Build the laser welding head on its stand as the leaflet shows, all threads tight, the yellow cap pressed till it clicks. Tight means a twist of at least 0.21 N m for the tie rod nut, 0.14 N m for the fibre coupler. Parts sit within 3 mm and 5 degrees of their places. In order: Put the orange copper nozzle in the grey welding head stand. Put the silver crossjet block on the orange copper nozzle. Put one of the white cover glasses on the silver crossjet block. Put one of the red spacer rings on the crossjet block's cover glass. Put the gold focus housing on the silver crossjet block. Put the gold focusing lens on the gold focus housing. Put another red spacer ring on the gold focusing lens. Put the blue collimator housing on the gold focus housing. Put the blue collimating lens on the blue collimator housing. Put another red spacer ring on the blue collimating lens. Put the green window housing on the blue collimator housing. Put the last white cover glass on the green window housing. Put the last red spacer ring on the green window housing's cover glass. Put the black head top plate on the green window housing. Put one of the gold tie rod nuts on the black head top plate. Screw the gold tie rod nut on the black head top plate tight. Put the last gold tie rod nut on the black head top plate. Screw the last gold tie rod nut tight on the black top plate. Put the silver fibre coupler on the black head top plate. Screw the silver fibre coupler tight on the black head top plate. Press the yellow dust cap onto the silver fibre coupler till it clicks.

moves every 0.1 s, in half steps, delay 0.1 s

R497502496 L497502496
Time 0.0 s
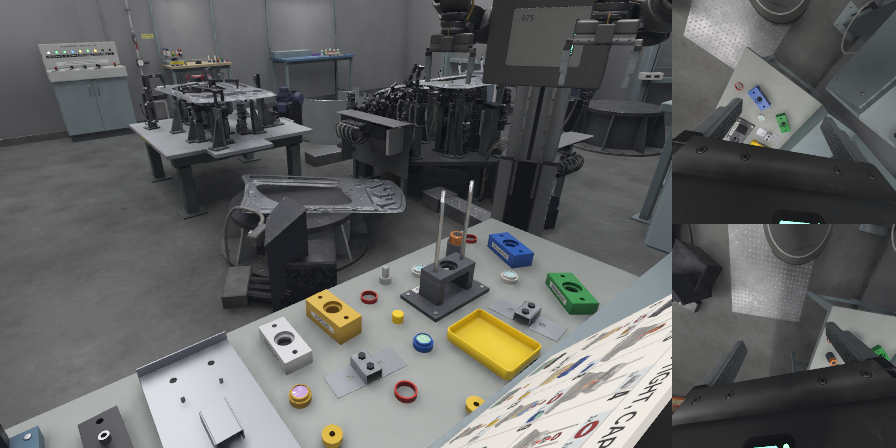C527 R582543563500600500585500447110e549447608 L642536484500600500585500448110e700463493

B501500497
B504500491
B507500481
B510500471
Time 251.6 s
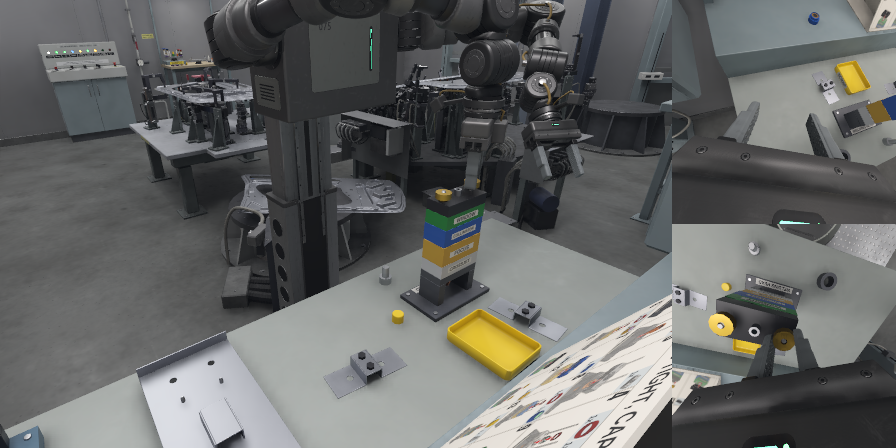C527 R565572432500600500544500590027e511484421 L625580461509570429401500487066e647507566

hold
hold
R503500504500474500500
R503494504500428500500e478472490
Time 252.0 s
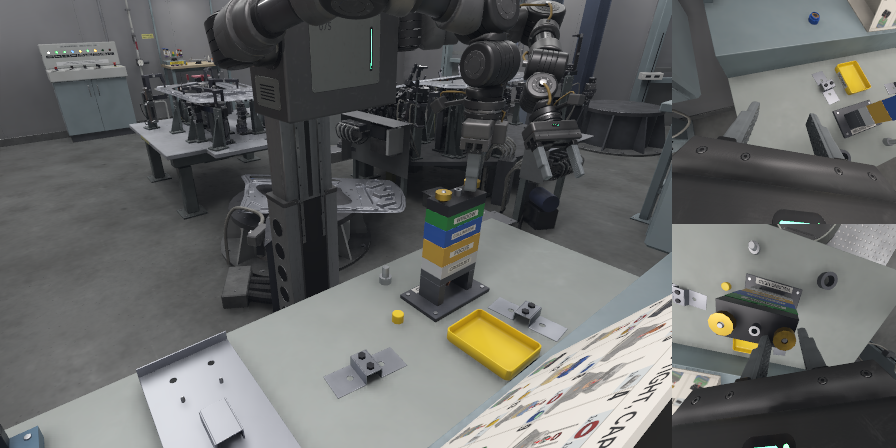C527 R565573431500600500543500590038e511485421 L626580461509570429401500487066e647507566

R503492504500396500500
R502492502500384500500
R502498502500382500500
R504500499500382500500e481468498
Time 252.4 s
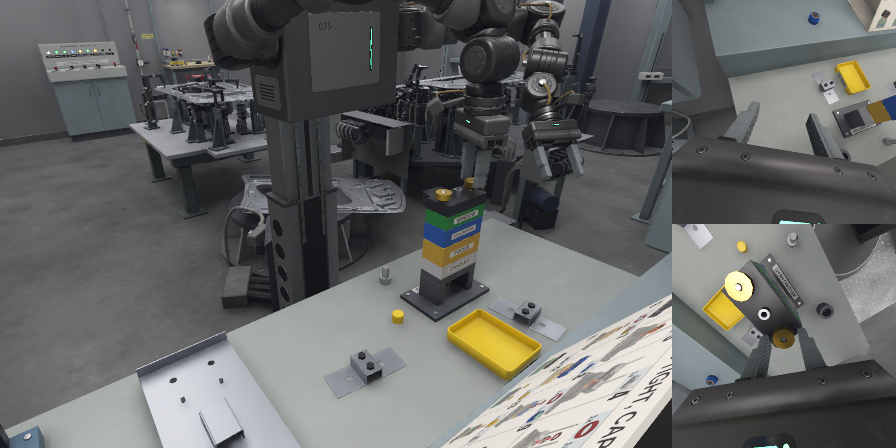C527 R565571432500600500471500596038e511479423 L626580461509570429401500487066e647507566

R504502501500382500500
R504500501500384500500
R502500502500384500500
R502500502498382500500e484468503
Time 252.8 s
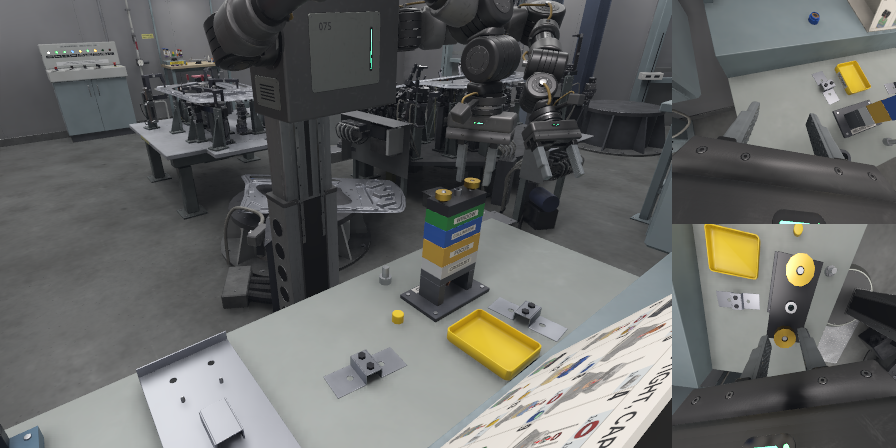C527 R565571432500600500409500541038e512474427 L626580461509570429401500487066e647507566

R502502502500382500500
R502502500500382500500e481488488
R502502500500382500500e477498478
R502502500500384500500e479498480
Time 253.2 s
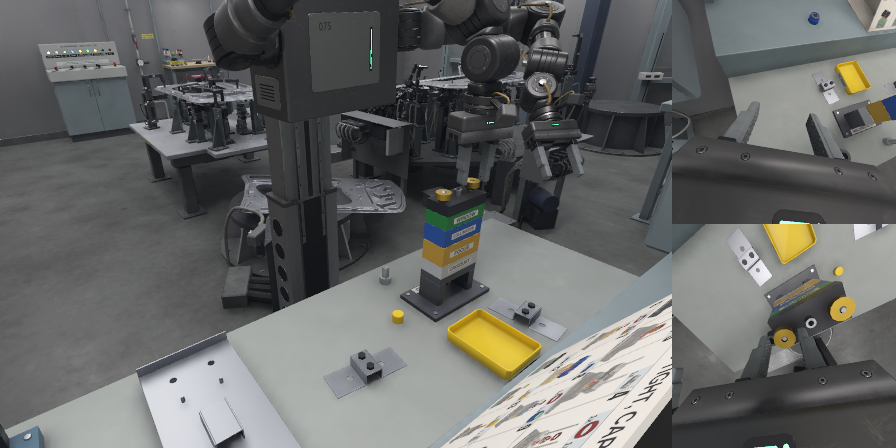C527 R565571432500600500410500456038e513470430 L626580461509570429401500487066e647507566

R502502500500384500500e480494482
R502502502500382500500e479500478
R504504501500382500500
R504502499500384500500e480496482
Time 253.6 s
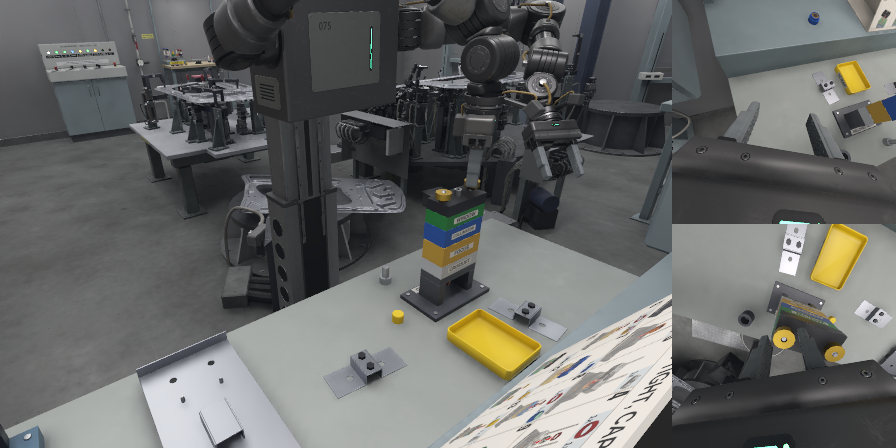C527 R565571432500600500474500404038e513470430 L625580461509570429401500487066e647507566

R504502501500384500500e477498478
R502506502500382500500e479498480
R502508500500382500500e479500480
R502510502500382500500e481504477
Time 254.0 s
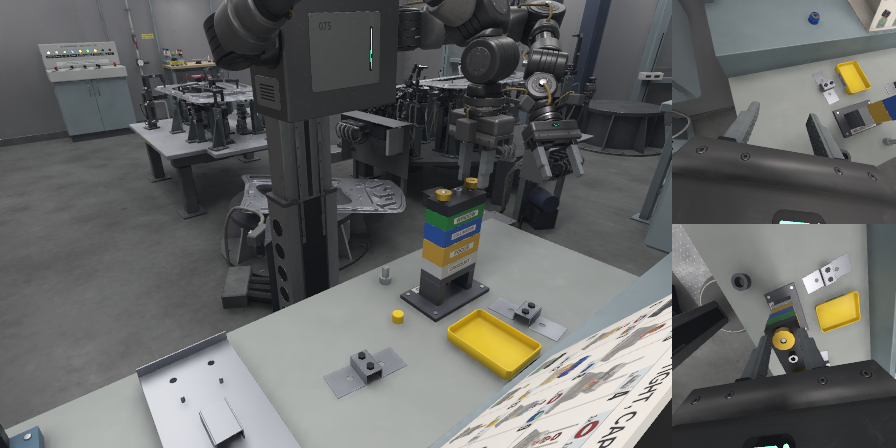C527 R565571431500600500556500417038e513470430 L626580461509570429401500487066e647507566

R503510504500408500478e481506477
R502506502500454500500e479502478
R502504500500488500500
hold
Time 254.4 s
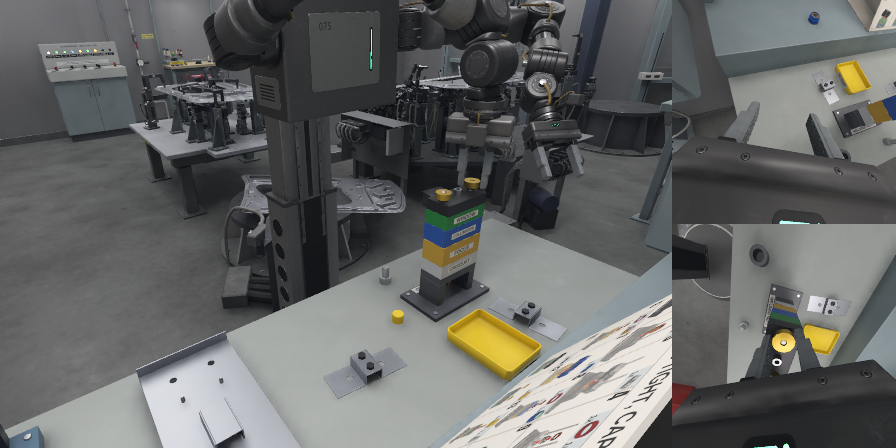C527 R565573432500600500590500456028e513471429 L626580461509570429401500487066e647507566

R504502499
hold
R504502499500526500500
R504502499500572500500
R504502499500608500500
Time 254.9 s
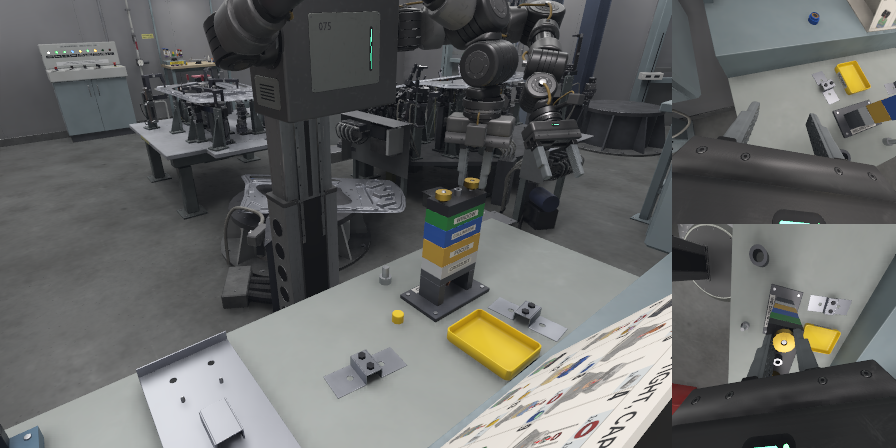C527 R565573432500600500587500450027e513472429 L625580461509570429401500487066e647507566

R504502499500620500500
R504502499500620500500
R504502499500620500500
R504502499500620500500
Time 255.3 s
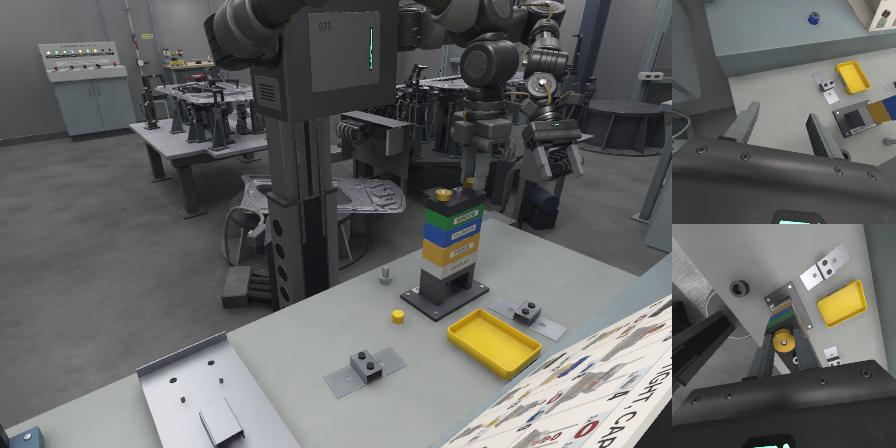C527 R565573432500600500522500403027e512477425 L626580461509570429401500487066e647507566

R504502499500620500500e477522470
R504502499500620500500
R504502501500622500500e477508476
R504502501500622500500
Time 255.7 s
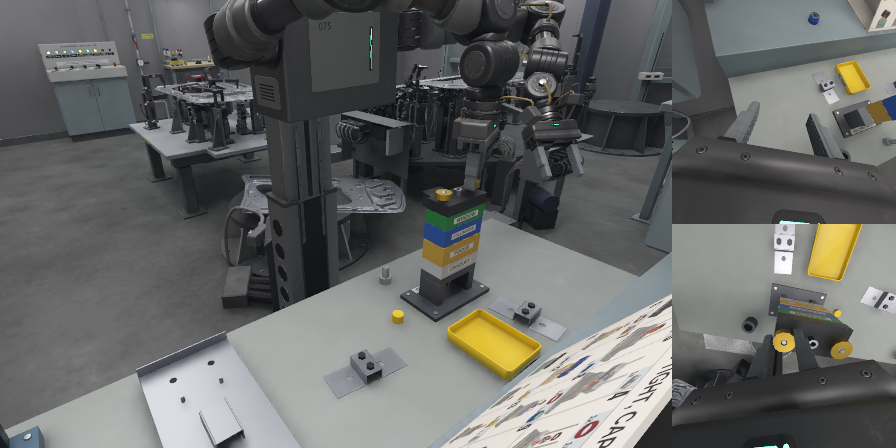C527 R565573432500600500440500420027e511483422 L625580461509570429401500487066e647507566

R504502501500620500500e478496482
R504502501500620500500e478492484
R504502501500620500500e480496484
R504502501500620500500e477500480
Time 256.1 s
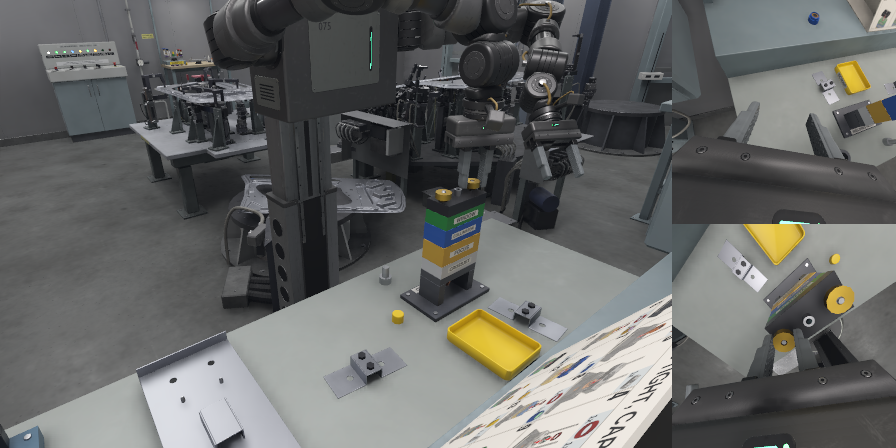C527 R565573432500600500400500496027e511483422 L625580461509570429401500487066e647507566

R504502501500620500500e477498480
R504502501500620500500e480500482
R504502501500620500500e477500480
R506502501500620500500e476496481
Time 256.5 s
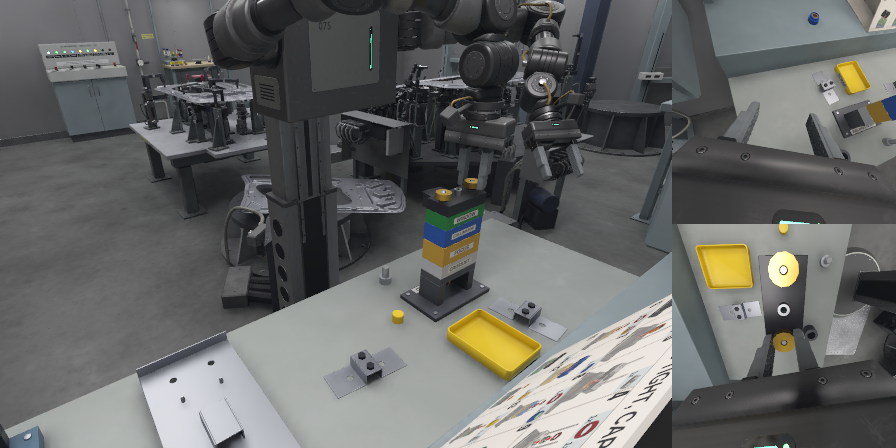C527 R564573432500600500433500574027e511483422 L625580461509570429401500487066e647507566

R506502499500620500500e477500480
R506502499500622500500e478496482
R506502499500620500500
R506502499500596500500e477508476
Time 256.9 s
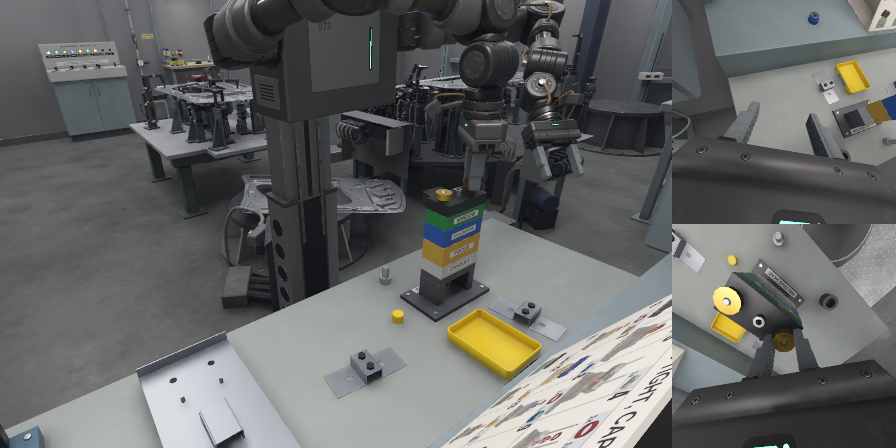C527 R564573432500600500515500599027e511483422 L625580461509570429401500487066e647507566

R506502499500558500500
R506502499500524500500
hold
hold
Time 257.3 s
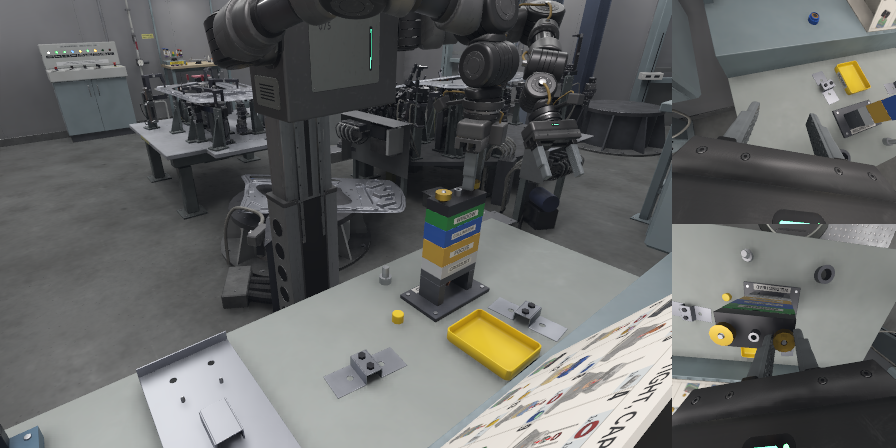C527 R564573432500600500559500581027e511485421 L625580461509570429401500487066e647507566

R506502499500498500515
R506502499500498500511
hold
hold
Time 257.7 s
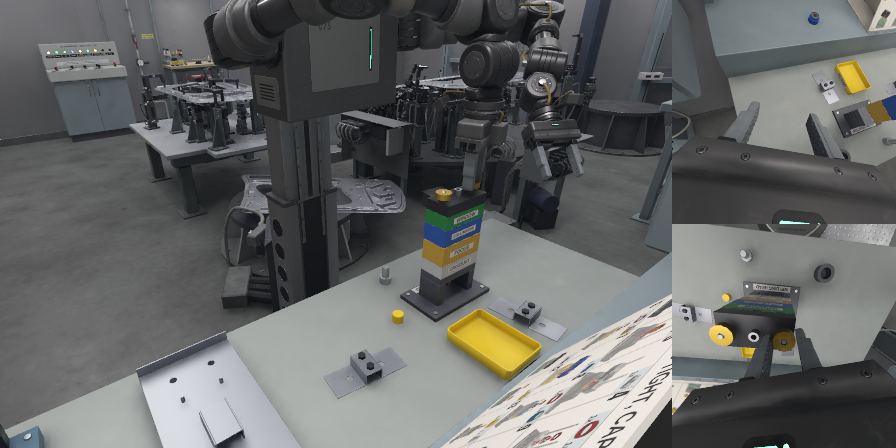C527 R565573432500600500559500581038e511485421 L625580461509570429401500487066e647507566

R502502502500492500500
R503498504500452500500
R502494502500410500500
R502494502500388500500e478466494
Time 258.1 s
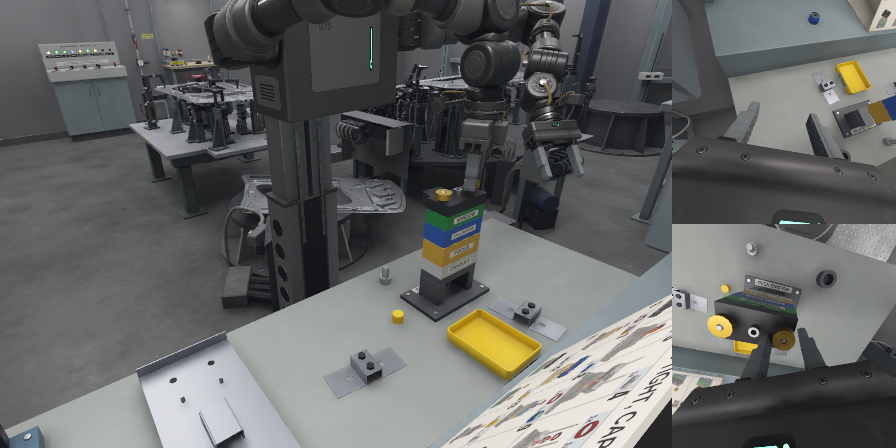C527 R565572432500600500539500592038e511484422 L626580461509570429401500487066e647507566

R502496502500384500500
R502498502500384500500
R502500502500384500500
R502500502500384500500e484468499
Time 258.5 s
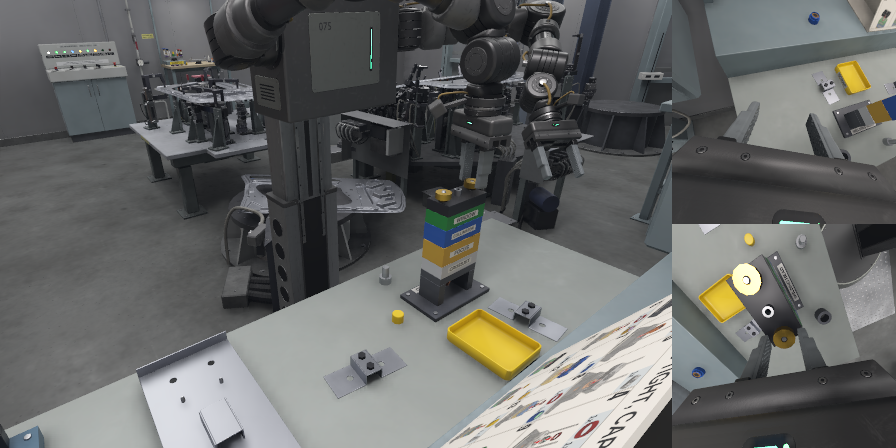C527 R565571432500600500457500590038e512478424 L626580461509570429401500487066e647507566

R502500502500384500500
R502500502500386500500
R502502502500384500500
R502502500500384500500
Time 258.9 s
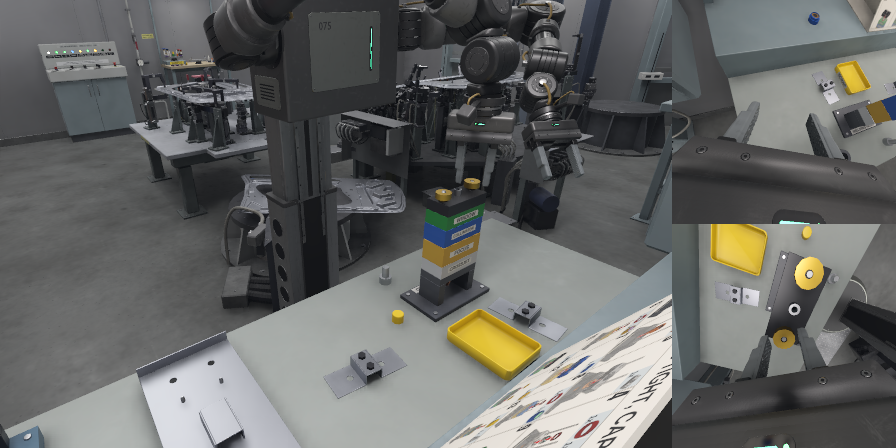C527 R565571432500600500404500528038e512473428 L626580461509570429401500487066e647507566

R502502500500384500500e479486488
R504500499500384500500e478494482
R502500500500384500500e477498478
R502502502500382500500
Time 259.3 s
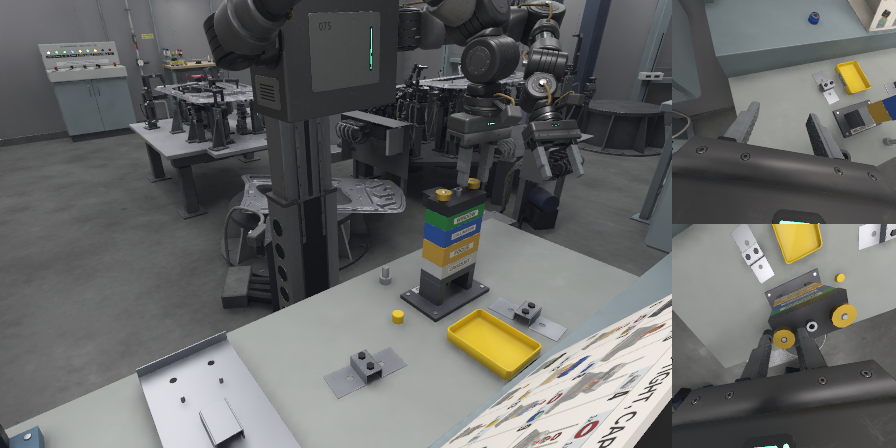C527 R565571432500600500415500447038e513470430 L626580461509570429401500487066e647507566

R502502502500382500500e477496480
R502502502500386500500e477500476
R502502502500384500500e477498478
R502502500500384500500e477496480
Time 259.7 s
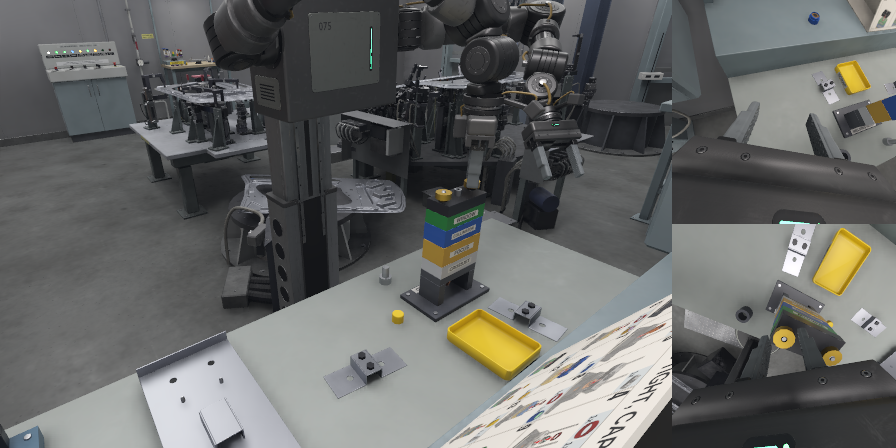C527 R564571432500600500483500401038e513470430 L626580461509570429401500487066e647507566

R502502500500384500500
R504502501500384500500e480494484
R505500503500384500500e479500478
R502504502500384500500e479500478
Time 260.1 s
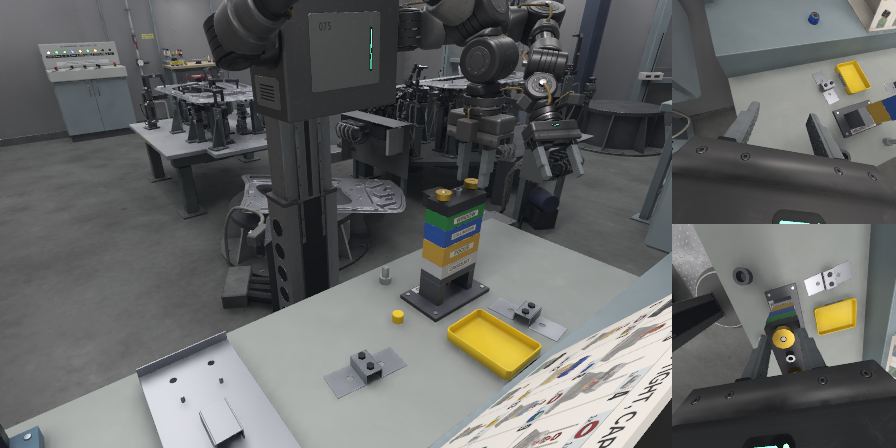C527 R565571432500600500563500422038e513469430 L626580461509570429401500487066e647507566

R502508500500384500500e479500480
R502510500500384500500e483496485
R502510500500392500478e486490491
R502506502500430500500
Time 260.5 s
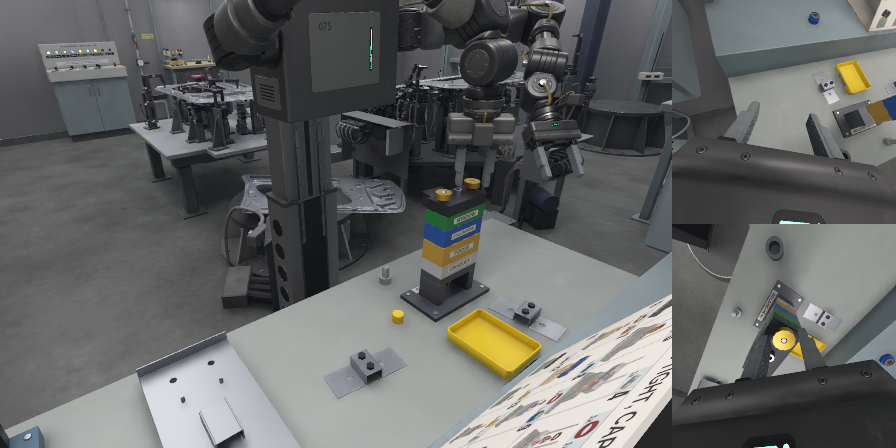C527 R564572431500600500600500495038e513470430 L626580461509570429401500487066e647507566

hold
R502502502500496502500
R502502502500508500500
R502502502500550500500
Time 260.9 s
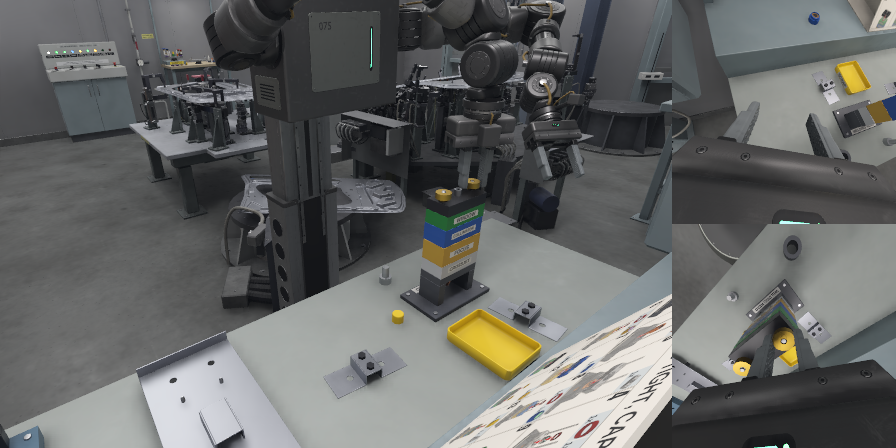C527 R565573431500600500599500516027e513469431 L626580461509570429401500487066e647507566

R502502502500596500500
R502502502500620500500
R502502502500622500500
R505502503500624500500
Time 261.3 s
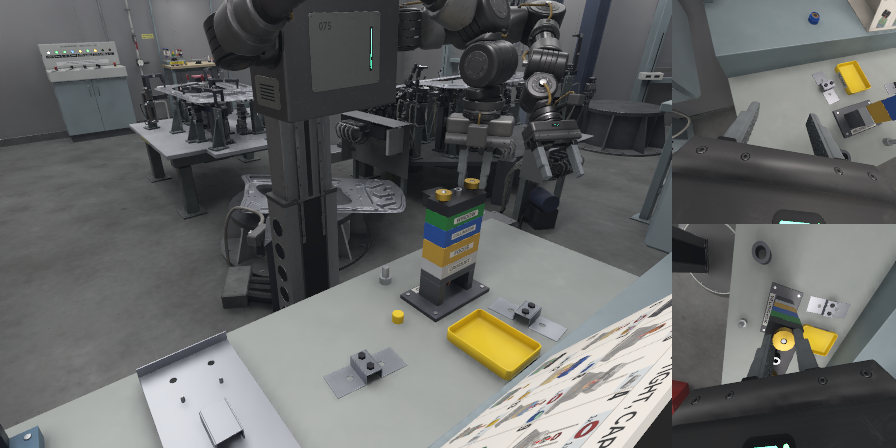C527 R564573431500600500587500450027e513473428 L626580461509570429401500487066e647507566

R505502503500624500500
R505502503500624500500
R504502501500624500500
R504502501500624500500e475522468
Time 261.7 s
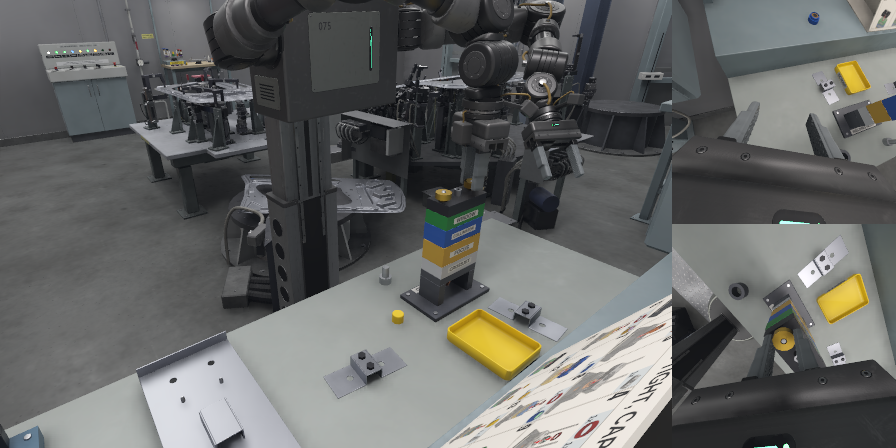C527 R564573432500600500516500401027e512479424 L625580461509570429401500487066e647507566

R504502501500624500500
R504502501500624500500e474508475
R504502499500624500500
R504502499500622500500e477500480
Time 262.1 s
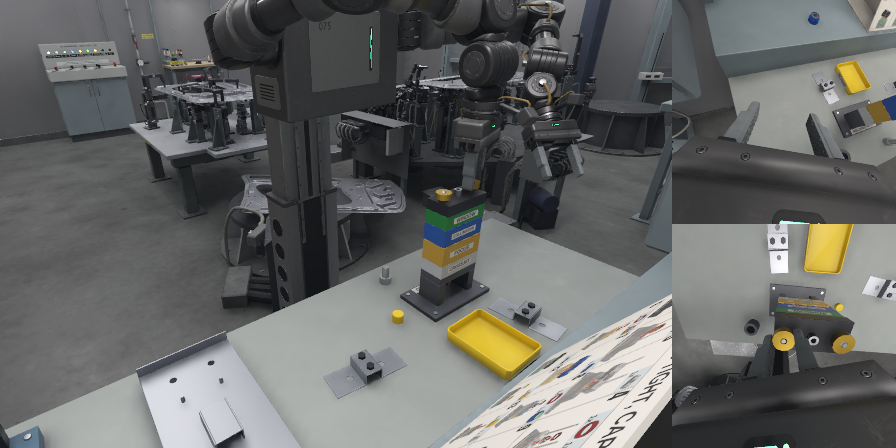C527 R564573432500600500424500435027e511484422 L625580461509570429401500487066e647507566

R504502499500622500500e477500480
R504502499500624500500e478494482
R504502499498622500500e476496481
R504502499498624500500e478498482
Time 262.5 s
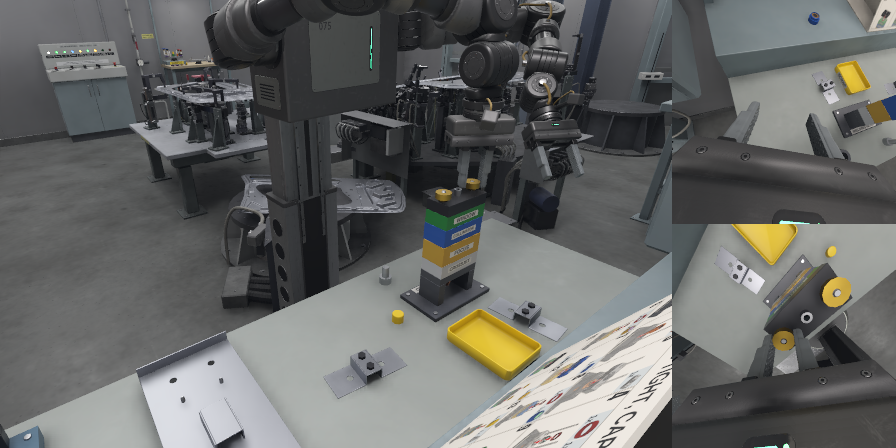C527 R565573432500600500400500507027e511483422 L626580461509570429401500487066e647507566

R504502499500624500500e478496482
R502502500500624500500e477498480
R502502500500622500500e477500480
R502502500500622500500e477500480
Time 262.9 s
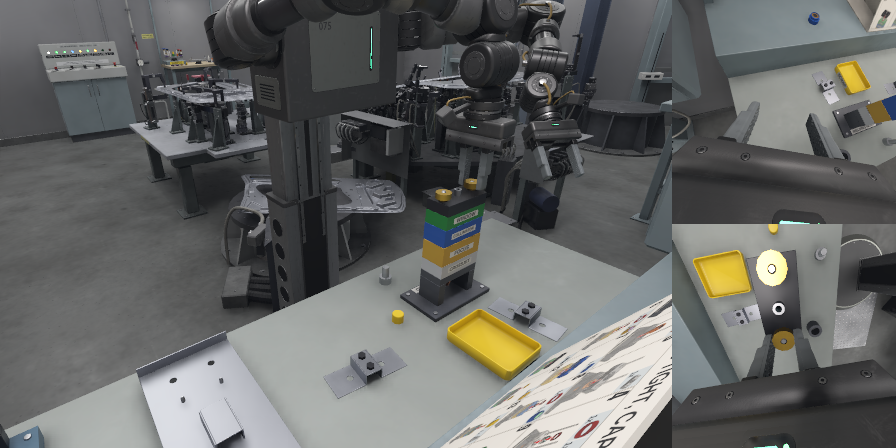C527 R565573432500600500444500583027e511483422 L626580461509570429401500487066e647507566

R502502500500622500500e480500482
R502502500500624500500e477504478
R502502500500616500500
R502502502500586500500
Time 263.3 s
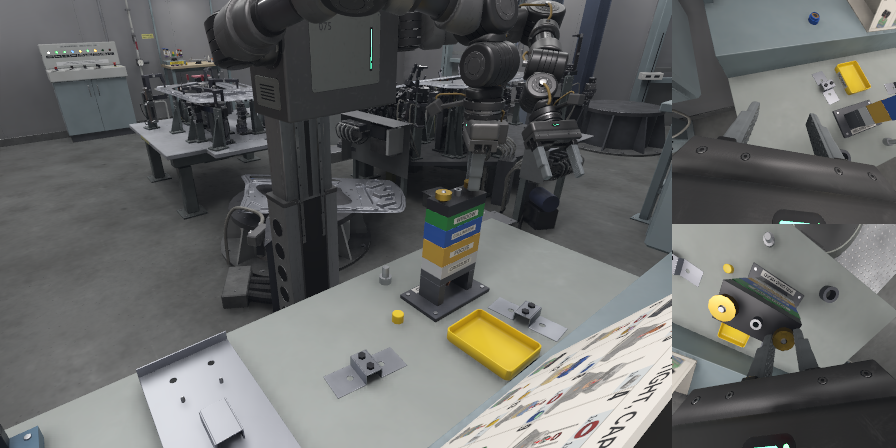C527 R565573432500600500529500596027e511484422 L626580461509570429401500487066e647507566

R502502502500550500500e477500480
R502502502500522500500
hold
hold
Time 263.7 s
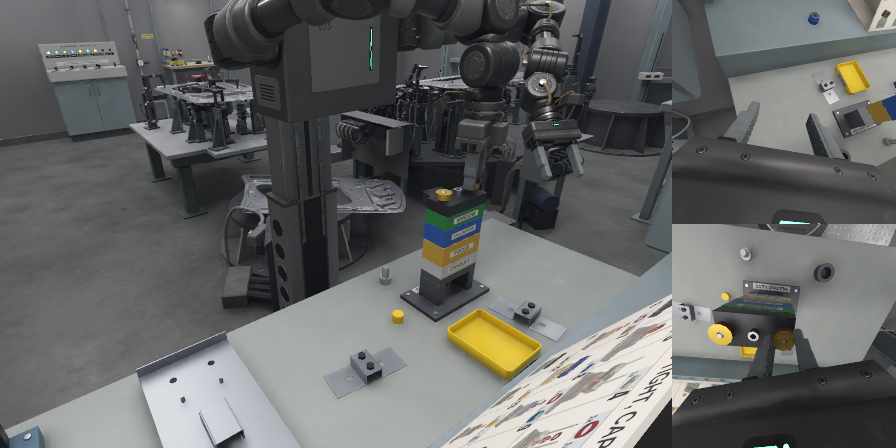C527 R565573432500600500558500581027e511485421 L626580461509570429401500487066e647507566

R502502502500500500500
R502502502500500500515
R502502502500500500511
hold
R502502502
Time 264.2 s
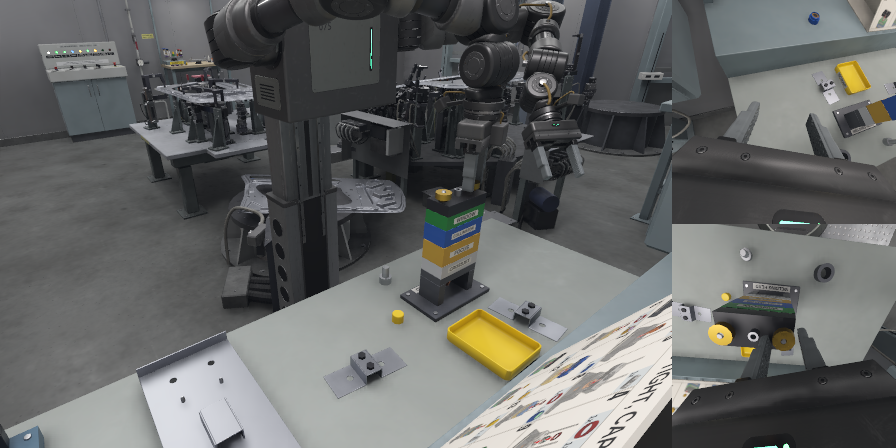C527 R565573432500600500559500581042e511485421 L626580461509570429401500487066e647507566

R502502502500492500500
R502498502500454500500
R504494499500410500500
R504494501500388500500e481464496
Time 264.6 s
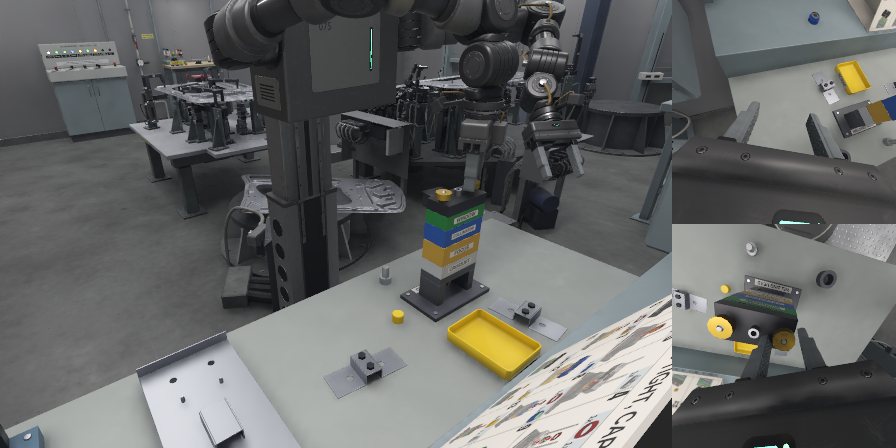C527 R565573432500600500539500592038e511484421 L626580461509570429401500487066e647507566

R502496502498384500500
R502496502498386500500
R502500502500384502500
R502502500500384502500e481472498
